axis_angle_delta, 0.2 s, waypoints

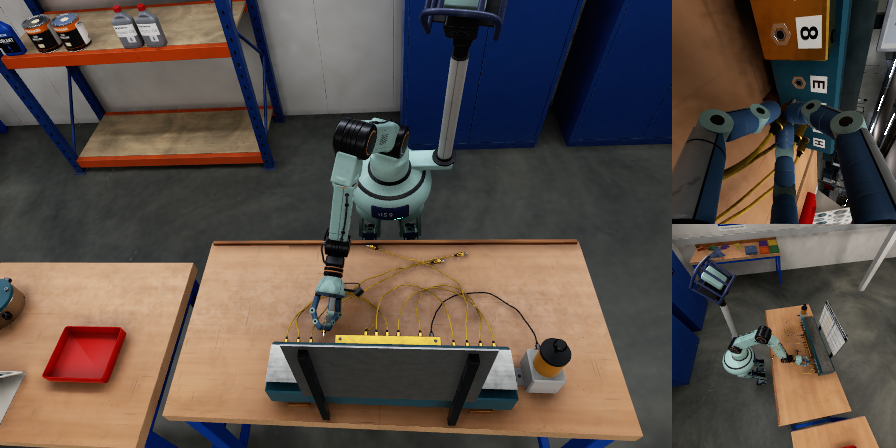R 606 -204 68, 90 -14 -42, 24 -63 74, 8, tips 0 -12 146, 8 5 145, -12 8 147. Base. Camera 1204 -18 1310, -62 -11 -78, -6 99 -10

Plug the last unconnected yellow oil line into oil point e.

position: 2.3 -0.2 -0.5; gripper: 0.0; thumb: 0.0 0.3 -0.2; index: 0.0 0.0 -0.1; middle: 0.3 -0.4 -0.2
base: 0.0 0.0 0.0
